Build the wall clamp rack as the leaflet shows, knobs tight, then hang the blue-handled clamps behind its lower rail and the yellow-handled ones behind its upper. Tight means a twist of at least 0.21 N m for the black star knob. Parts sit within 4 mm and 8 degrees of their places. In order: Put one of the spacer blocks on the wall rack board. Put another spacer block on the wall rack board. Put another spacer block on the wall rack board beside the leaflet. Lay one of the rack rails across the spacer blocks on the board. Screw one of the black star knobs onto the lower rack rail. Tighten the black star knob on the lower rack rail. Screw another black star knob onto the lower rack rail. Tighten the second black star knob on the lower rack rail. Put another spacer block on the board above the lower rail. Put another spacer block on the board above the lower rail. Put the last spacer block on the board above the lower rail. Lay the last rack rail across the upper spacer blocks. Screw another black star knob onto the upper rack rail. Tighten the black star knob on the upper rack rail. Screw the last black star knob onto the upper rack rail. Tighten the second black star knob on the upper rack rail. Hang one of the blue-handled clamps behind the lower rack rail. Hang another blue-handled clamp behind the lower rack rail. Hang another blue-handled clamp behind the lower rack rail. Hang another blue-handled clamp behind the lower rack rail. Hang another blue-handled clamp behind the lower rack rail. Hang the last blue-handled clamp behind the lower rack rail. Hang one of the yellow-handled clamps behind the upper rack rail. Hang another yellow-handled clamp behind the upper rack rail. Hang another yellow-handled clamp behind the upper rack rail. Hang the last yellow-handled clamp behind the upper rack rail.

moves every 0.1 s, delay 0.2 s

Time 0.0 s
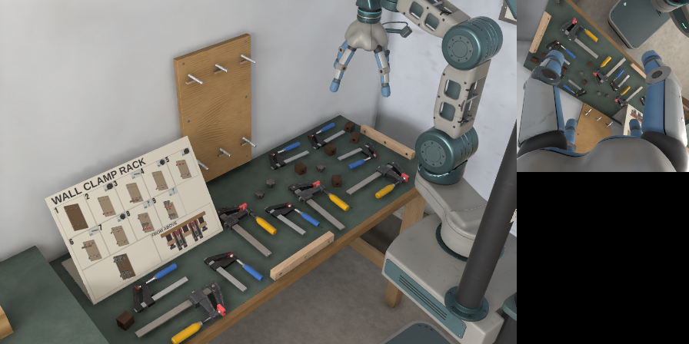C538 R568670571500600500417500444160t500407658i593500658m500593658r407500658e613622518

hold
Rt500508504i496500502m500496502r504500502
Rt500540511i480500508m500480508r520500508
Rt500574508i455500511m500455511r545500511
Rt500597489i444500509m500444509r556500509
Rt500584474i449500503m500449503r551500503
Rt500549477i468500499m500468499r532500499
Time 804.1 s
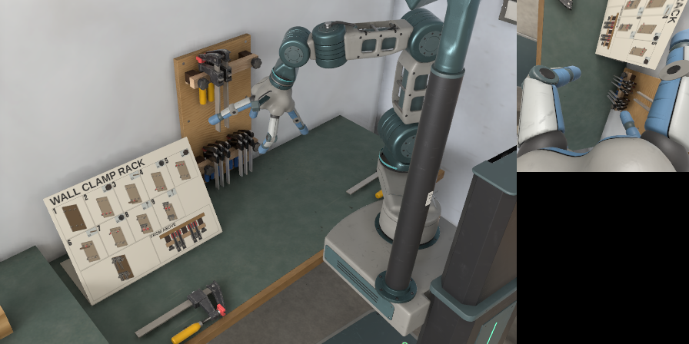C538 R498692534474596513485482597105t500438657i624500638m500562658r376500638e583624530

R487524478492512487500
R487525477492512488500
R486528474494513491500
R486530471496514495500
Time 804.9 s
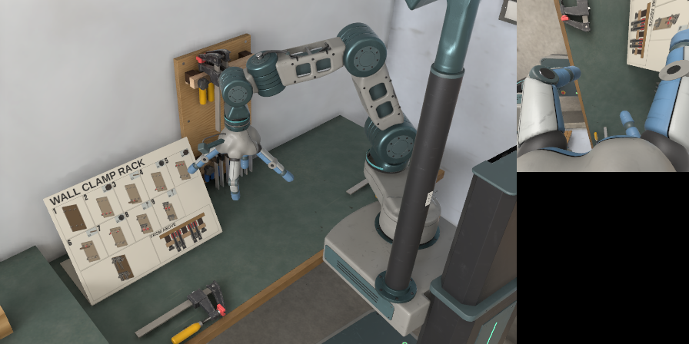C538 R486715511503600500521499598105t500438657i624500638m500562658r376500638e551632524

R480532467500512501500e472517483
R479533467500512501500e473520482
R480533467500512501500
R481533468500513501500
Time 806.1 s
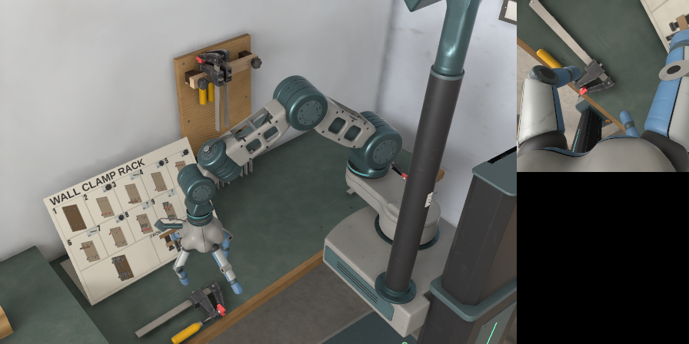C538 R465756478502600499580499560105t500438657i624500638m500562658r376500638e521653504

R499503501499504500500e492490497
R495503503500504500500e484481491
R495504502500504500500e479475482
R501502497500504500500e483472475
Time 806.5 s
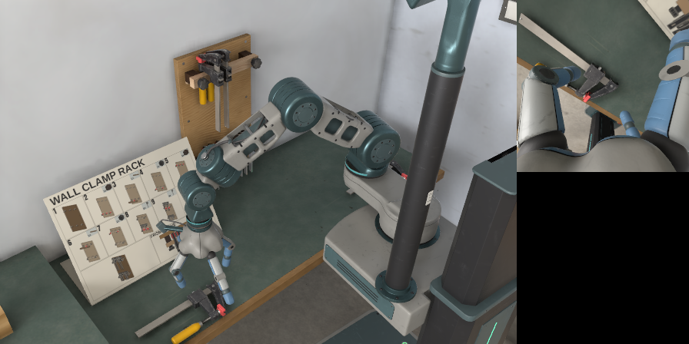C538 R464758478501600499585500553105t500438657i624500638m500562658r376500638e516649502

R506503495501504500500e491483479
R504502498501504500500e496493489
R501503501500505500500e496499495
R499506500500507500500e493497488
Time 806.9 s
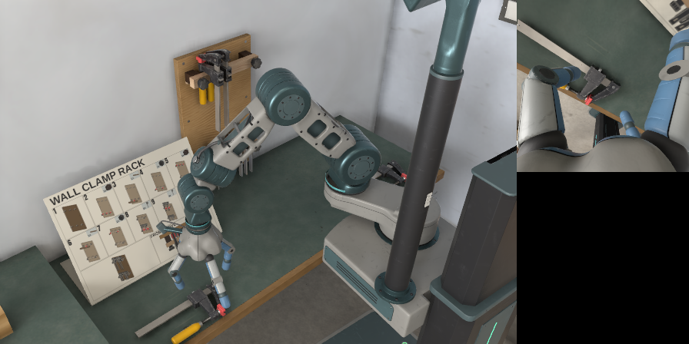C538 R465759477501600499588500548105t500438657i624500638m500562658r376500638e511641495

R499507499501510500500e489495479
R499508498501512500500e490496477
R500505499500508500500e495498485
R501502501500503500500
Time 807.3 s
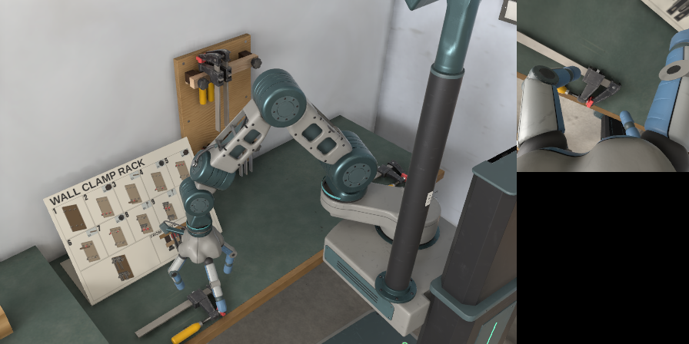C538 R464762477501600499594500535105t500438657i624500638m500562658r376500638e508640488

hold
hold
R500502500500504500500
R500503500500508500500
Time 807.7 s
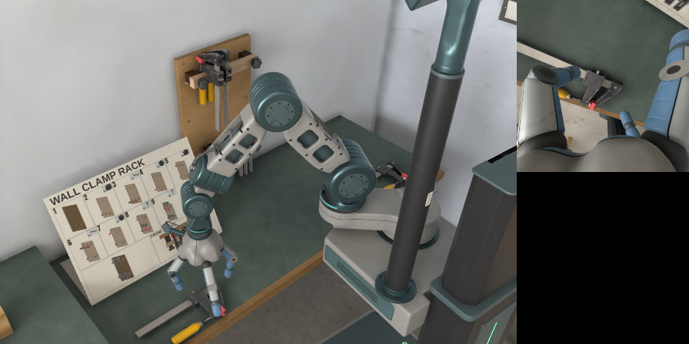C538 R465763477501600498595500532105t500438657i624500638m500562658r376500638e507640486

hold
R500501499
hold
hold
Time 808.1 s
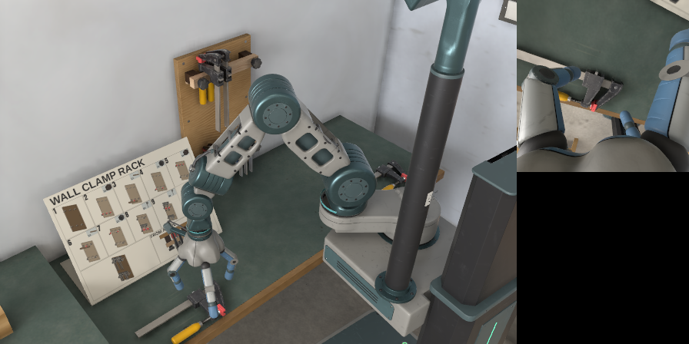C538 R465763477501600498597500526105t500438657i624500638m500562658r376500638e507640484

hold
hold
hold
R500502500
